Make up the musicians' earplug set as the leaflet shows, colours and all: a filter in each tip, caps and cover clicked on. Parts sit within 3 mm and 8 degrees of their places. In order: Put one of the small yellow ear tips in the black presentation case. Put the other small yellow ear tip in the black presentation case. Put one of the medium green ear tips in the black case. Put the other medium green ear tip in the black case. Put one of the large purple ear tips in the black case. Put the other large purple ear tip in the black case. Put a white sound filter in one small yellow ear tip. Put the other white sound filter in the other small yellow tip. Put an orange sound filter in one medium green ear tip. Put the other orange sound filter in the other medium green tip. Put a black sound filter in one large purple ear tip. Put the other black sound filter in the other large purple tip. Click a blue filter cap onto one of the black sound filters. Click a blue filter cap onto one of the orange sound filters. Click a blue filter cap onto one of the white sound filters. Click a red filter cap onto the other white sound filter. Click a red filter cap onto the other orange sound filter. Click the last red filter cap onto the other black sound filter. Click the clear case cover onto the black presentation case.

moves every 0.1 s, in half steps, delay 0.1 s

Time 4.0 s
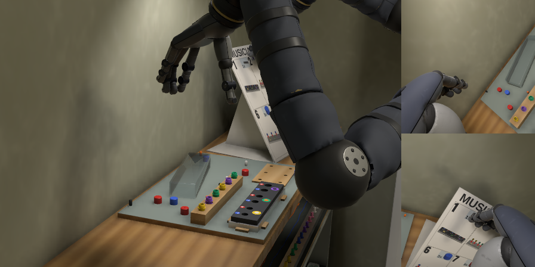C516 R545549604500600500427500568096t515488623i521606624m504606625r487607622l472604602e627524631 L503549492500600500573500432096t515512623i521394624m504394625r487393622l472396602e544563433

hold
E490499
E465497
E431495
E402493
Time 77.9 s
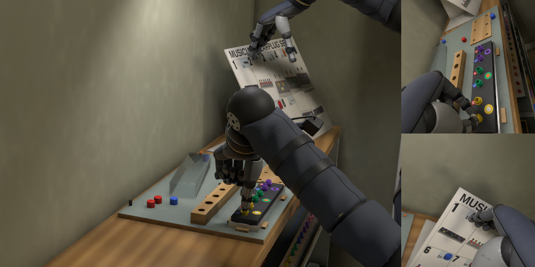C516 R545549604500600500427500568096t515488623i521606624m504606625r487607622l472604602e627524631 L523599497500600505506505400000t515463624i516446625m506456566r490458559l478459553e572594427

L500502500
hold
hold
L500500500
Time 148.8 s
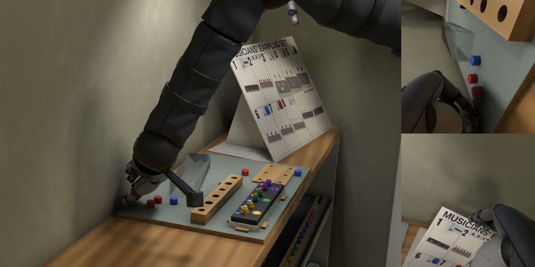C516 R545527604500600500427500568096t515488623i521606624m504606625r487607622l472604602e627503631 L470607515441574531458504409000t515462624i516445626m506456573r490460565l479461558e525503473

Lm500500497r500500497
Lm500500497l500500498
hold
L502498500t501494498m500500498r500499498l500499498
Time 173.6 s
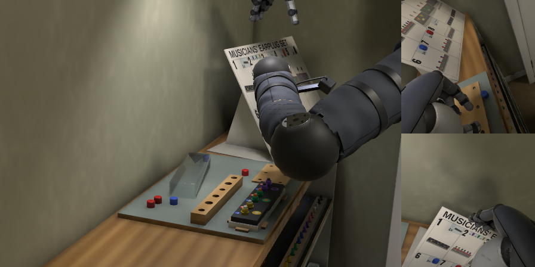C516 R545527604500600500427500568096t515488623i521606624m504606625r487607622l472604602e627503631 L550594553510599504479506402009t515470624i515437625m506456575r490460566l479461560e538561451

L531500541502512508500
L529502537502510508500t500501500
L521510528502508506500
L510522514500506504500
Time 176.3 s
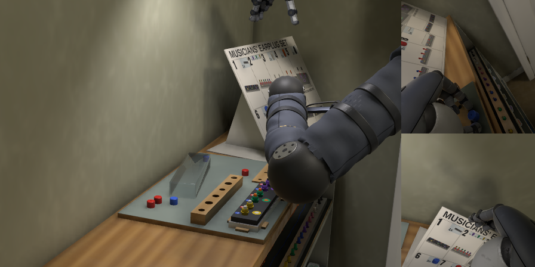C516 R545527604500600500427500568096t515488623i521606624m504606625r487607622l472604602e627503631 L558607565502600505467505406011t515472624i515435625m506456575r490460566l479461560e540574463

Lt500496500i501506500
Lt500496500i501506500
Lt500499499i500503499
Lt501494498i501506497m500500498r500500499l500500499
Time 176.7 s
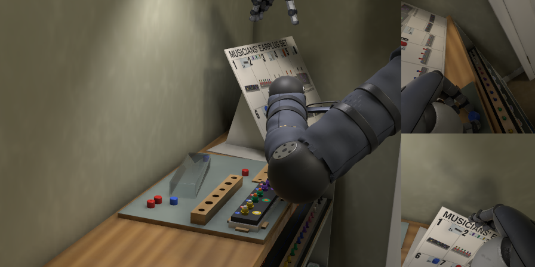C516 R545527604500600500427500568096t515488623i521606624m504606625r487607622l472604602e627503631 L558606565502600505467505406004t515468625i516440626m506456574r490460566l479461560e540574463

Lt501491497i501508497m500500497r500500497l501500497
hold
Lm500500497r500500497
Lm500500497r500500497l501500497
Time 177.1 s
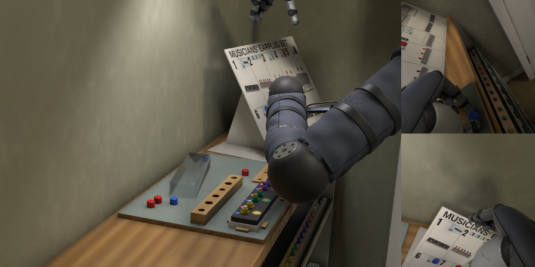C516 R545527604500600500427500568096t515488623i521606624m504606625r487607622l472604602e627503631 L558607565502600505467505406004t515467624i516441625m506456572r490460563l479461557e540574463

Lm500500497
Lm500500497r500500497
L502496500m500500497r500500497l500500498
L502486500
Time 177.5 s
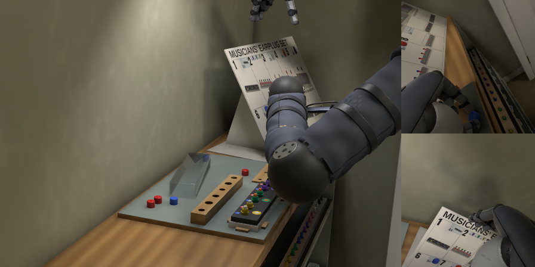C516 R545527604500600500427500568096t515488623i521606624m504606625r487607622l472604602e627503631 L558607565502600505467505406004t515467624i516441626m506456569r491460560l480461555e540574463

L498478498m500500497r499499498l500500498
L496474492
L492474484
L483478474500498500500m500500497r500499499l500499499
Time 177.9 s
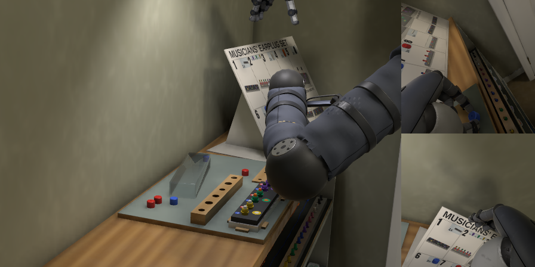C516 R545527604500600500427500568096t515488623i521606624m504606625r487607622l472604602e627503631 L558602564502600504467505406004t515467624i516441626m506455566r490459558l479461552e538572463

L479482466500492500500
L477480462500484500500
L477480460500480500500r500499499l500499499e513476450
L477478458500478500500e535518459
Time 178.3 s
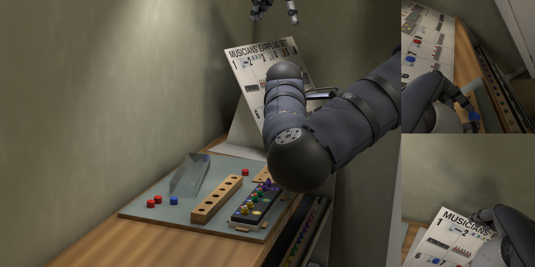C516 R545527604500600500427500568096t515488623i521606624m504606625r487607622l472604602e627503631 L553598557501600505473505404004t515467624i516441626m506455563r490459557l479460552e538566454

L473482457500476500500e555550467
L471492453500476500500e561554471
L471498453498476500500e561544473
L471500453498476500500e558534475
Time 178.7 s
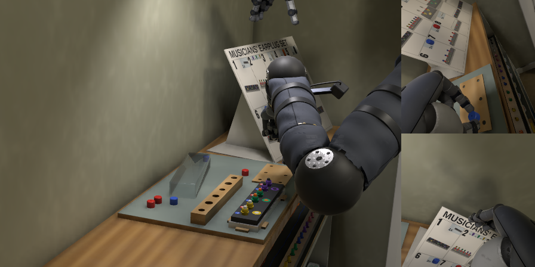C516 R545527604500600500427500568096t515488623i521606624m504606625r487607622l472604602e627503631 L547594547501600506491506401004t515467624i516441626m506455563r490458556l478459551e549573446

L471500453498476500500e552526475
L471502455498476500500e548522477
L473502457498478500500e544514479
L477502458498482502500e536506477
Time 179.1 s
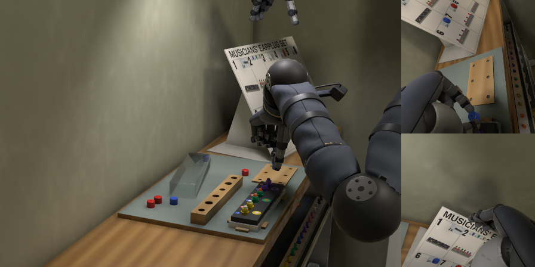C516 R545527604500600500427500568096t515488623i521606624m504606625r487607622l472604602e627503631 L541594537500600506509506401004t515467624i516441626m506455563r490458556l478459551e561579440

L479502462498488502500
L483504470
L488510480
L492516488500500500500
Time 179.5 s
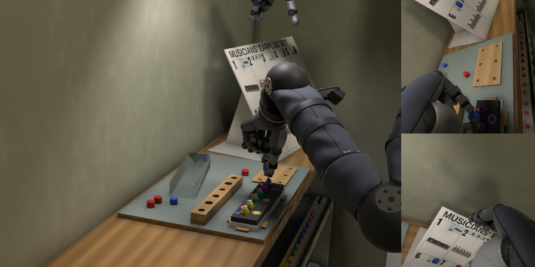C516 R545527604500600500427500568096t515488623i521606624m504606625r487607622l472604602e627503631 L536594528499600505519505402004t515467624i516441626m506455563r490458556l478459551e568580436

L496514494
L500506498
L502502500
hold
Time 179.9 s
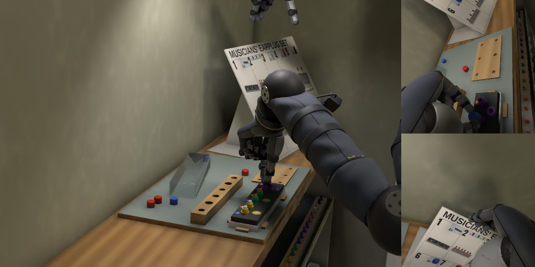C516 R545527604500600500427500568096t515488623i521606624m504606625r487607622l472604602e627503631 L535597527499600505519505402004t515467624i516441626m506455563r490458556l478459551e570580435

hold
L500500502
L498502502
L498502502
L500504502
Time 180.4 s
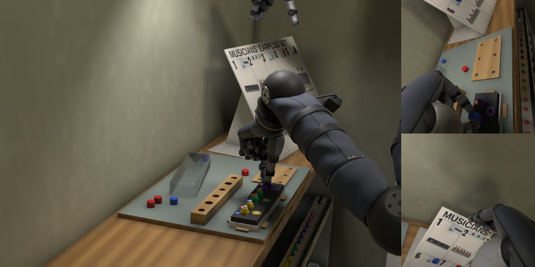C516 R545527604500600500427500568096t515488623i521606624m504606625r487607622l472604602e627503631 L535597527499600505519505402004t515467624i516441626m506455563r490458556l478459551e570580435

hold
L500504500
L500506500
L500506500
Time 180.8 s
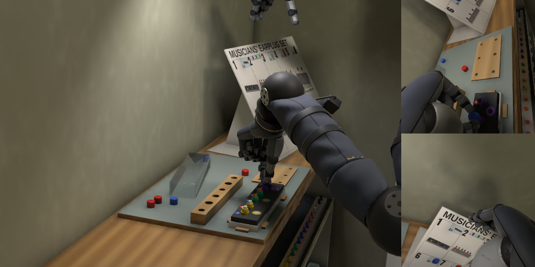C516 R545527604500600500427500568096t515488623i521606624m504606625r487607622l472604602e627503631 L535598527499600505519505402004t515467624i516441626m506455563r490458556l478459551e570581435

L500504500
L500504500
L500504500
hold
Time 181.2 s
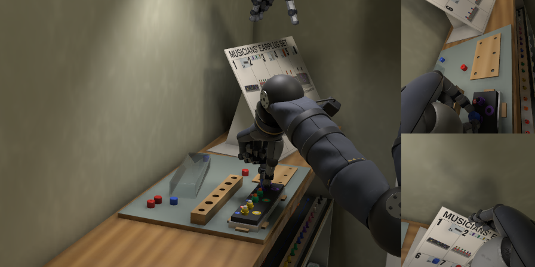C516 R545527604500600500427500568096t515488623i521606624m504606625r487607622l472604602e627503631 L535599527499600505519505402004t515467624i516441626m506455563r490458556l478459551e571581435

L500502500
L500504500
hold
L500502500
